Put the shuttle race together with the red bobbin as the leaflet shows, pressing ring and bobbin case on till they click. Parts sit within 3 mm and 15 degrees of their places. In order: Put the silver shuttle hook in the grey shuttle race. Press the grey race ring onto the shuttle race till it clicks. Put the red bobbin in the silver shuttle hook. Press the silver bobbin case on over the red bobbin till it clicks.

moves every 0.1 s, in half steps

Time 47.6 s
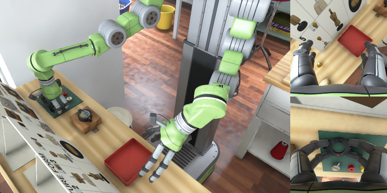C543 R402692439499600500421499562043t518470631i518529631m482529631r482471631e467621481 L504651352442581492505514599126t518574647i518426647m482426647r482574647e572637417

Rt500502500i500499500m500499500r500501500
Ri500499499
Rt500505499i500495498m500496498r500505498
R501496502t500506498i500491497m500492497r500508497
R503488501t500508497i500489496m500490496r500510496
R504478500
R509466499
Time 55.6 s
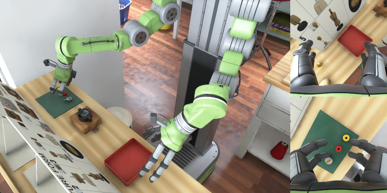C543 R403682462466594507518499598045t519470632i518530631m482530631r482470632e491629497 L505651352442581492505514599126t518574647i518426647m482426647r482574647e572638416

R487524505t500502499i500497500m500496500r500503500
R495526503t500500499i500498499m500498499r500502499
R499522503t500507498i500497498m500498498r500503498
R500516500t500502499m500498498
R500510500t500503499i500496499m500496499r500504499
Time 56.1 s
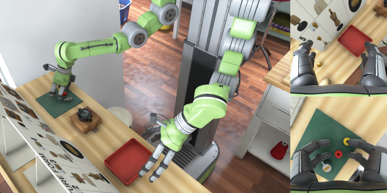C543 R401689462466594507518499598040t519473631i518529631m482528630r482471631e490630497 L505651352442581492505514599126t518574647i518426647m482426647r482574647e572638416

Rm500497499r500504499
Rt500504498i500493497m500494498r500507497
Rt500500501i500499500m500500501r500501500
Rt500501500i500497499m500496499r500504499
Rt500500501i500499501m500499501r500501501
R501500502t500506500i500496501m500496501r500504501
R501502502t500504500i500496501m500496501r500504501
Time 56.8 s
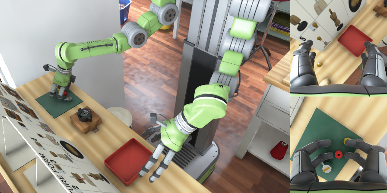C543 R401689462466594507518499598030t519476630i518522630m482522630r482478630e490631497 L505651352442581492505514599126t518574647i518426647m482426647r482574647e572638416

Rt500504500i500496500m500495500r500504500
Rt500503500i500495500m500495500r500505500
hold
Rt500503500
Rt500499500i500499500m500499499
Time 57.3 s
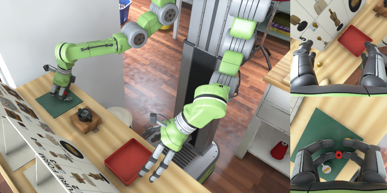C543 R401689462466594507518499598018t519482630i518516630m482517631r482483631e490631497 L505651352442581492505514599126t518574647i518426647m482426647r482574647e572638416

Rt500500499i500497498m500495498r500504498
R502498499t500503498i500493497m500492496r500508496
Rt500505497i500491495m500489494r500510494
R502490499i500493497m500490495r500510495
R503480501500498500500t500502499i500497499m500491496r500509496
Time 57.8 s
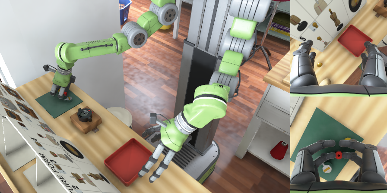C543 R401689461466594507518499598006t519486628i518508626m482515630r482484630e489631497 L504651352442581492505514599126t518574647i518426647m482426647r482574647e572638416

R505466497500492500500t500499503i500508504m500500501r500500501
R509454492499488498500
R517440481499482498500m500500501r500500501
R526436469499480498500m500499500
R538438450499478498500i500501501
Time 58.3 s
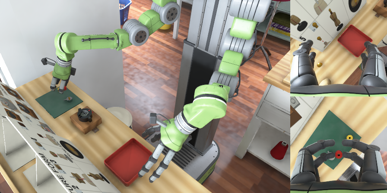C543 R405676457466594502505500600015t519485631i518515630m482517631r482483631e491627497 L504651352442581492505514599126t518574647i518426647m482426647r482574647e572638416

R550448434501478497500m500498499r500502499
R559464422502478499500
R565478417500478500500
R566490414499478498500m500497499r500502499
R562500416499478498500r500503499
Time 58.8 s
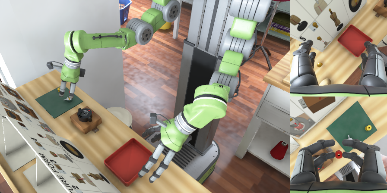C543 R420668437466594496485499599015t519485631i518516631m482517631r482483631e495624492 L505651352442581492505514599126t518574647i518426647m482426647r482574647e572638416

R559506422499478498500
R554510432498478501500
R545512446498478501500
R537514460498478501500r500503499
R525512472498482501500
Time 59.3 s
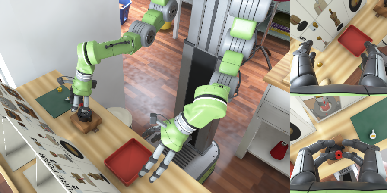C543 R433671420467594489466499594015t519485631i518516631m482516631r482484631e499625488 L505651352442581492505514599126t518574647i518426647m482426647r482574647e572638416

R515510482498486501500m500497498
R507506492
Rm500496498r500504499
hold
Rr500504498
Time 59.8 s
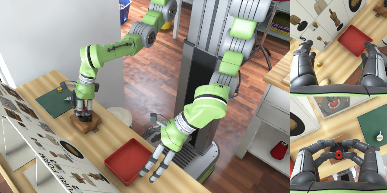C543 R435672417468594486460499592015t519485631i518516631m482516631r482484631e499626488 L505651352442581492505514599126t518574647i518426647m482426647r482574647e572638416

hold
R499504503499500498500
R499512503498500497500
R499512503
R501510502r500504498
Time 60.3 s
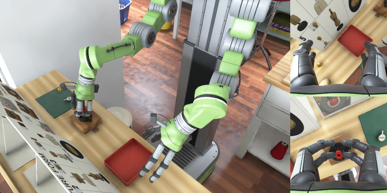C543 R435674417469594486460501592015t519485631i518516631m482516631r482484631e499626488 L505651352442581492505514599126t518574647i518426647m482426647r482574647e572638416

R501508502
R501508502
R501506502m500496498
R501506502
Rm500495498
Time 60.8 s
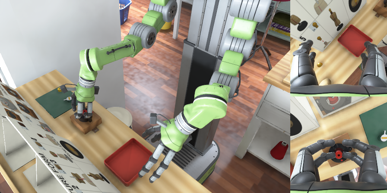C543 R435676417469594486460501592015t519485631i518516631m482516630r482484631e499627488 L505651352442581492505514599126t518574647i518426647m482426647r482574647e572638416

hold
hold
Rt500494500i500506500m500502499r500498498
Rt500491500i500509500m500507500r500493498
Rt500492500m500508500r500492498
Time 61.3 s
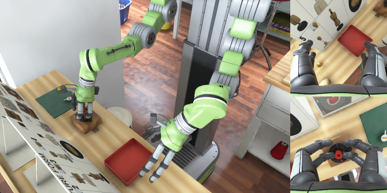C543 R435677417469594486460501592028t519478631i518522631m482519629r482480629e499627488 L505651352442581492505514599126t518574647i518426647m482426647r482574647e572638416

Rm500509501r500493500
Rm500507501r500497501
Rm500503501r500499502
hold
Rm500500501
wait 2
R501492502m500500501
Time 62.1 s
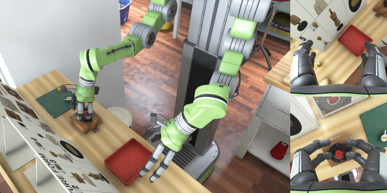C543 R435677417469594486460501592033t519475631i518525631m482525630r482475631e499627488 L505651352442581492505514599126t518574647i518426647m482426647r482574647e572638416

R499484503
R497470506
R495460515500502500500m500499500
R485456530500504500500
R474462547500504500500
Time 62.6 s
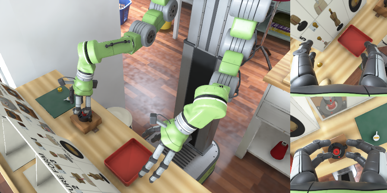C543 R433669420469594486461501592033t519475631i518525631m482525631r482475631e499624489 L505651352442581492505514599126t518574647i518426647m482426647r482574647e572638416

R461480568500504500500
R452500581500504500500
R447518585502504499500
R450528582503504501500
R457538570501504502500
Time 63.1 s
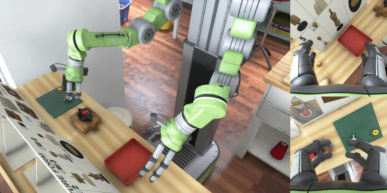C543 R421670439469594487464501593033t519475631i518525631m482525631r482475631e498626497 L505651352442581492506514599126t518574647i518426647m482426647r482574647e572638416

R467540558501506502500
R476538543
R484536532501504502500
R491526521501504502500
R496518514
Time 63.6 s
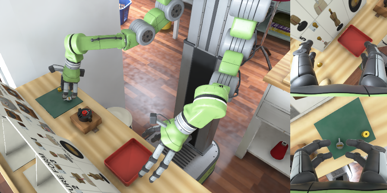C543 R414680450468594489468500595033t519475631i518525631m482525631r482475631e498629500 L505651352442581492505514599126t518574647i518426647m482426647r482574647e572638416

R500508504
hold
hold
hold
R490502499500502500500
